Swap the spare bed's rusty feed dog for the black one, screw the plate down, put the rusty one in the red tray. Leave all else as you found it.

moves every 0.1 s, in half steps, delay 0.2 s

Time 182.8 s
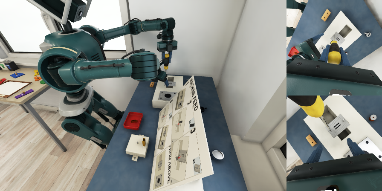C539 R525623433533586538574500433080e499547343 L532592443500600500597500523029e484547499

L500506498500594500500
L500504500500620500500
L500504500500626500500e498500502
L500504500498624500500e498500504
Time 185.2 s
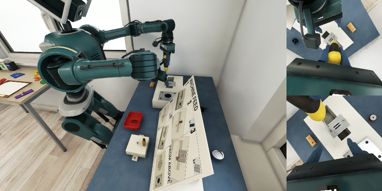C539 R525623433533586538574500433080e499547343 L532593443500600500480500598029e484550499

L500490498500406500500
L498498500500380500500e498494502
L500500500500376500500e498494502
L500500500500376500500e500496500
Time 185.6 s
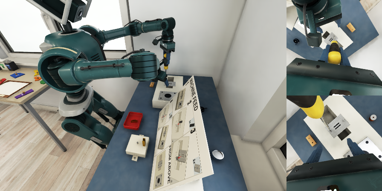C539 R525623433533586538574500433080e499547343 L532591443499600500461500592029e484550499

L500500500500376500500e500498500
L500500500500376500500e500498500
L500498500500376500500e500496500
L500498500500376500500e500496500
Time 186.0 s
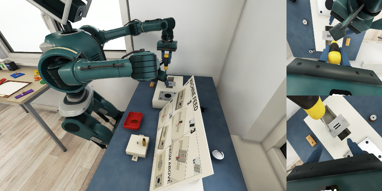C539 R525623433533586538574500433080e499547343 L532592443500600500404500529029e484549499

L500500500500376500500e500498500
L500500500500374500500e500498500
L500500500500376500500e500498500
L500500500500376500500e500496500
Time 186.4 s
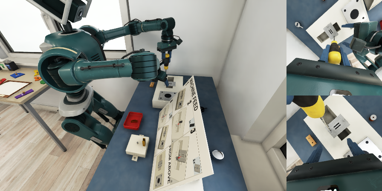C539 R525623433533586538574500433080e499547343 L533591443500600500417500444029e484548499

L500500500500376500500e500496500
L500498500500376500500e500496500
L500500500500376500500e500498500
L500500500500376500500e500498500
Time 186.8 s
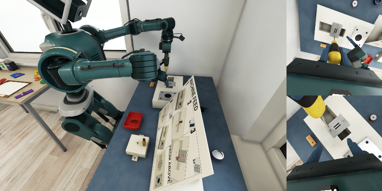C539 R525623433533586538574500433080e499547343 L533591443500600500492500400029e484548499

L500500500500374500500e498496500
L500500500500376500500e498496500
L500500500500376500500e498496502
L500498500500376498500e500494502
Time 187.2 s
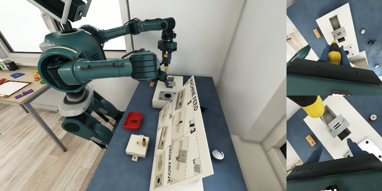C539 R525623433533586538574500433080e499547343 L532592443500600500572500431029e484547499

L500500500500384498500e500496502
L500500500500424500500
hold
L500500500500494500500
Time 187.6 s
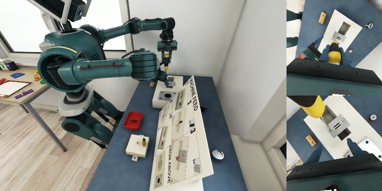C539 R525623433533586538574500433080e499547343 L532592443500600501599499510029e484546499

hold
hold
hold
hold
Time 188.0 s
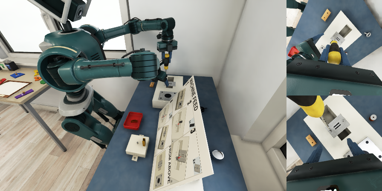C539 R525623433533586538574500433080e499547343 L532592443500600501597500524029e484546499

L500508500
L500516500500508500500
L500516500500548500500
L500506500500594500500
L500504500500620500500
L500504500500626500500e500502500
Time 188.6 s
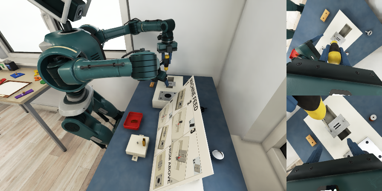C539 R525623433533586538574500433080e499547343 L532593443500600501599500511029e484548499

L500504500500626500500e500500500
L500504500500624500500e500502500
L502504500500624500500e500502500
L502504500500626500500e500504500
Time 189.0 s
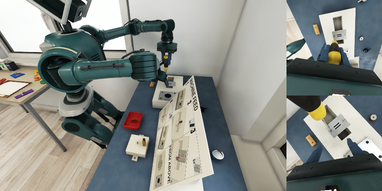C539 R525623433533586538574500433080e499547343 L532594443501600501573500431029e484548499

L500504500500626500500e502506500
L500504500500626500500e500506502
L500504500500624500500e500504502
L502504500500624502500e500504498
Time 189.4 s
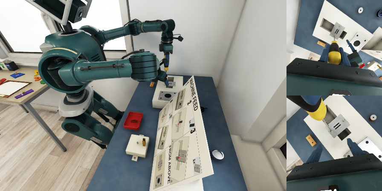C539 R525623433533586538574500433080e499547343 L533594443501600500493500400029e484549499

L500504500500626502500e500504500
L500504500500626500500e500508502
L498504500498626500500e500504502
L500504500500624502500e500504498
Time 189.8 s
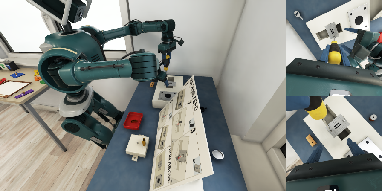C539 R525623433533586538574500433080e499547343 L533594443500600500418500442029e484549499

L500504498500624502500e500502498
L500504498500624502500e500502500
L498504500500624500500e500504502
L498504500500626500500e500504502
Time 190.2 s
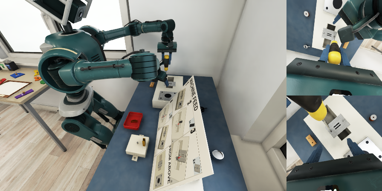C539 R525623433533586538574500433080e498547343 L533594443500600500404500528029e484550499

L500504500500624502500e500504500
L500502500500616502500e500502500
L500494500500576502500
L500486500500522502500
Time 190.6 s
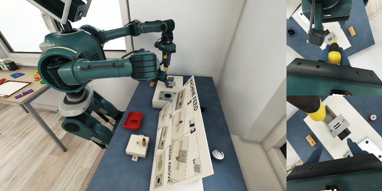C539 R525623433533586538574500433080e499547343 L532594443500600500461500592029e484550499

L500484500500456502500
L500492500500406500500
L500498500500380500500e498494502
L500500500500376500500e498494502
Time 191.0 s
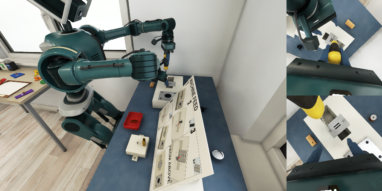C539 R525623433533586538574500433080e499547343 L532592443499600500481499598029e484549499

L498498500500376500500e498494502
L500500500500376500500e498498502
L500498500500376500500e500496500
L500498500500376500500e500498500
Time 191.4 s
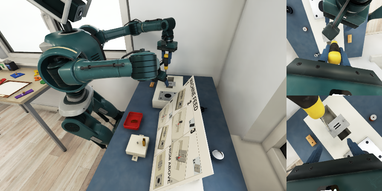C539 R525623433533586538574500433080e499547343 L532592443499600500413499549029e484549499

L500500500500376500500e500498500
L500500500500376500500e500498500
L500500500500376500500e500496500
L500500500500374500500e500496500
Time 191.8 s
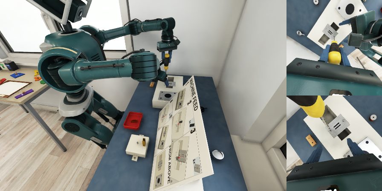C539 R525623433533586538574500433080e499547343 L533592443500600499407500463029e484548499

L500500500500376500500e500496500
L500500500500376500500e500496500
L500500500500376500500e500496500
L500500500500376500500e500496500
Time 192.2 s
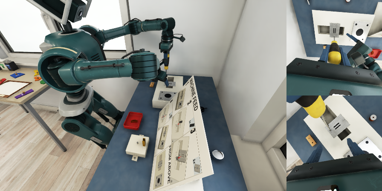C539 R525623433533586538574500433080e499547343 L533592443500600500470500405029e484547499

L500500500500374500500e500496500
L500500498498376500500e498496502
L500498498500376500500e498496500
L500498500500376500500e498496500
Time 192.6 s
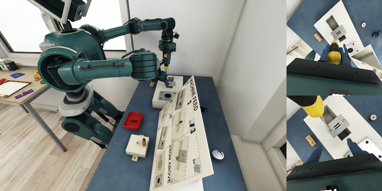C539 R525623433533586538574500433080e499547343 L532592443500600500555500417029e484547499

L500498502500376500500e498494502
L500500502500384500500e498496502
L500500500500424500500
L500500500500470500500
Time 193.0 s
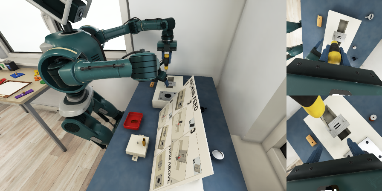C539 R525623433533586538574500433080e499547343 L532592443500600500599500490029e483546499

L500498500
hold
hold
hold
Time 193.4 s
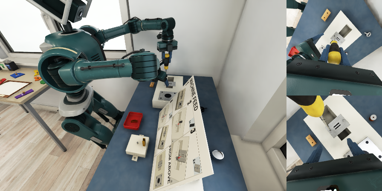C539 R525623433533586538574500433080e499547343 L532592443500600500597500523029e483545499

L500502500500498500500
hold
hold
hold
L500510500
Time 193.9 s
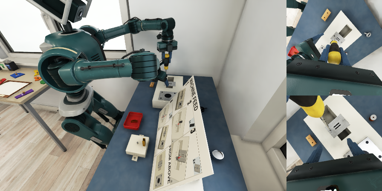C539 R525623433533586538574500433080e499547343 L532592443500600500597500524029e483546499

L500520500500508500500
L500518500500550500500
L500508500500594500500
L500508500500620500500e500504502
L500508500500626500500e500502502
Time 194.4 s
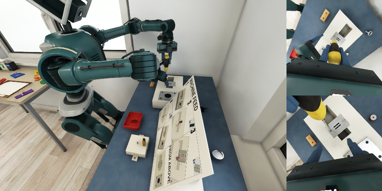C539 R525623433533586538574500433080e499547343 L532594443500600500599500511029e483547500

L500508500500626500500e500506502
L500508500500626500500e500508500
L500508500500626500500e500506500
L500508500500626500500e500508502
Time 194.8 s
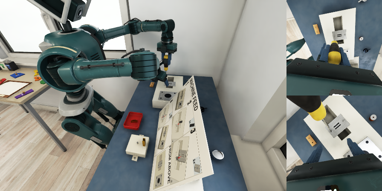C539 R525623433533586538574500433080e499547343 L532594443501600500573500432029e484547500

L500508500500626500500e502508500
L500508500500626502500e500506500
L500508500500626502500e500506500
L500508500500624502500e500506500
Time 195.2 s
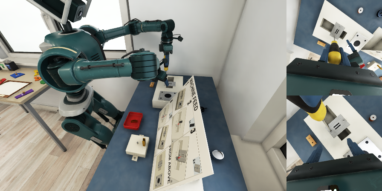C539 R525623433534586538574500433080e499547343 L532594443501600500493500400029e484548500

L500508500500626500500e500508502
L500508500500626502500e500508500
L500508500500626502500e500506500
L500508500500626502500e500506500
